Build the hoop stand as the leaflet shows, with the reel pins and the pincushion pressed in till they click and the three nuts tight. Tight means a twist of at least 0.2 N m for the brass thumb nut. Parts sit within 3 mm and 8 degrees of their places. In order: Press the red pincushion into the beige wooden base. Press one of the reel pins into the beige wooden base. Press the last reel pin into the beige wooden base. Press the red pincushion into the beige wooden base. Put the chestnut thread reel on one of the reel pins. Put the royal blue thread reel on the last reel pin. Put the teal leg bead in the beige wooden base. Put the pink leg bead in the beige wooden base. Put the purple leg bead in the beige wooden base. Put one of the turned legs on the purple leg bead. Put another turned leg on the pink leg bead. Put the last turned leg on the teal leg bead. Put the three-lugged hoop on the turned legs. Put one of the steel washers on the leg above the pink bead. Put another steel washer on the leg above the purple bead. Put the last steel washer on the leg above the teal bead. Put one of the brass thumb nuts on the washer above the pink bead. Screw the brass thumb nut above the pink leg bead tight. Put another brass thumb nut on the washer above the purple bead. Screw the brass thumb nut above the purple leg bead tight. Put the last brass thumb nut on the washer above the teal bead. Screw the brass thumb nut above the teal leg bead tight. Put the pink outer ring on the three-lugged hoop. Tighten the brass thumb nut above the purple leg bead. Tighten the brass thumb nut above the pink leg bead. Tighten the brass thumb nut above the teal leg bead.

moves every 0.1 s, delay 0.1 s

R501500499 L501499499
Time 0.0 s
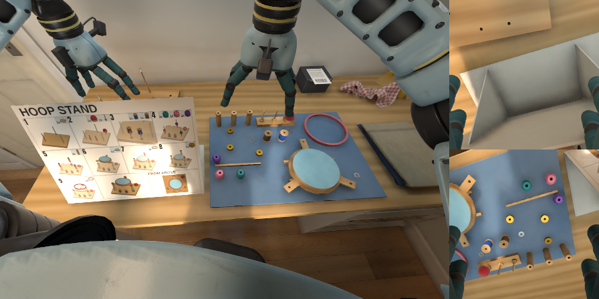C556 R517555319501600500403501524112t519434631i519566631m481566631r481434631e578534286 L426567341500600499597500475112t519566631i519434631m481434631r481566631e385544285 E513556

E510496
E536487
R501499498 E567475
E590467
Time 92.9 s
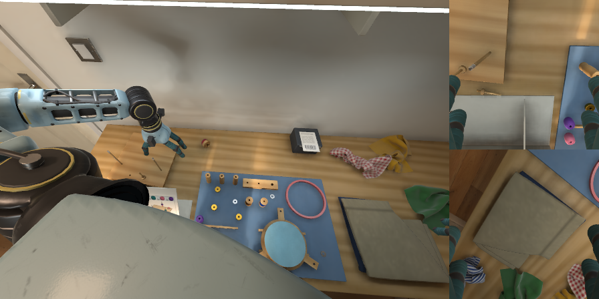C557 R635602250500600500449500586112t519434631i519566631m481566631r481434631e614546176 L446629334500600499600500491112t519566631i519434631m481434631r481566631e387544293 E529557

L499500499500502500500t500499500i500501500m500501500r500499500
L499501497500504500500t500497500i500502500m500502500r500498500
L498503496500507500500t500496501i500506502m500506502r500494502
L498504494499510500500t500496500i500504500m500503500r500496500
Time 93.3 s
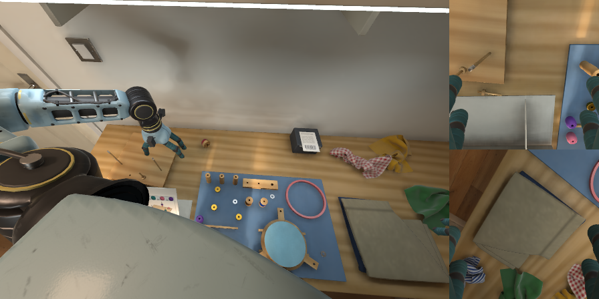C557 R635602250500600500449500586112t519434631i519566631m481566631r481434631e614546176 L446629333500600499599500488112t519564631i519436631m481436632r481564631e387544293 E529557

L497505493499515499500t500496499i500504499m500503499r500497499
L497506492499518499500t500497499i500502499m500507499r500493499
L496506491499521499500t500496499i500503499m500502499r500497499
L497507491499521500500t500495500i500505500m500508499r500492500
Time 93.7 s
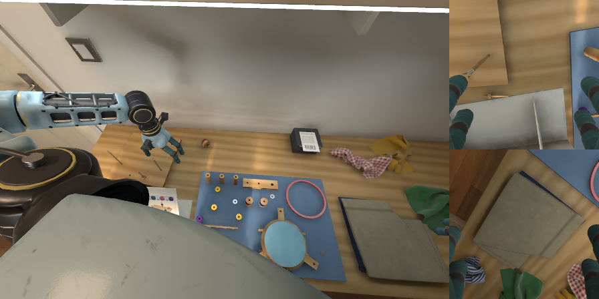C557 R635602250500600500449500586112t519434631i519566631m481566631r481434631e614546176 L445631331500600498595499469102t519559631i519441631m481442632r481557631e387544293 E529557

L497507490499522500500t500494500i500505500m500503499r500496500
L497508490499522500500t500493500i500510500m500509500r500491500
L497508491499522499500i500505500m500505500r500496500
L497508491498522499500t500490500i500509500m500510500r500491500
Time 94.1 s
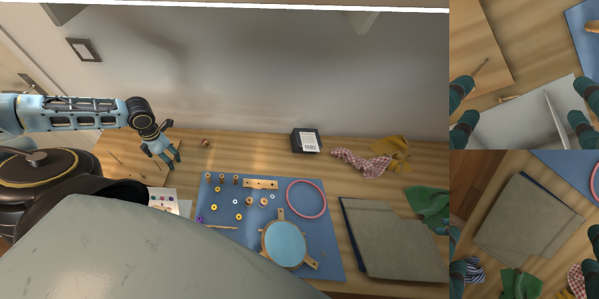C557 R635602250500600500449500586112t519434631i519566631m481566631r481434631e614546176 L444634328499600497583499444086t519551631i519449631m481449631r481550631e387543292 E529557

Re500499500 L497508491498522500500t500494500i500505500m500505500r500496500e499503499
L496507492499522500500t500490500i500510500m500510500r500491500
L496507491499521500500t500494500i500505500m500505500r500496500
L496507490499521499500t500494500i500510500m500510500r500491500
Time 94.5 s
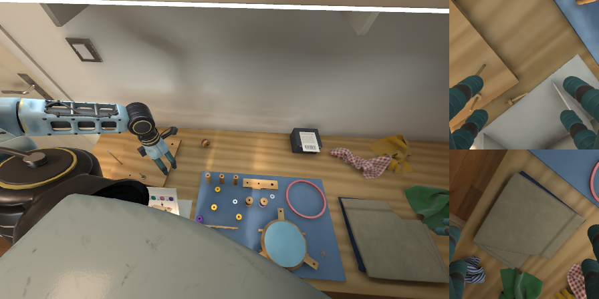C557 R635602250500600500449500586112t519434631i519566631m481566631r481434631e614546176 L443637325499600495564497424068t519541631i519457631m481458631r481543631e387544292 E529557

L496507490498522499500t500495500i500505500m500505500r500491500
L496508490499522499500t500495500i500510500m500510500r500491500
L494509491499522500500t500495500i500505500m500505500r500495500
L492511491499522500500t500495500i500510500m500505500r500495500
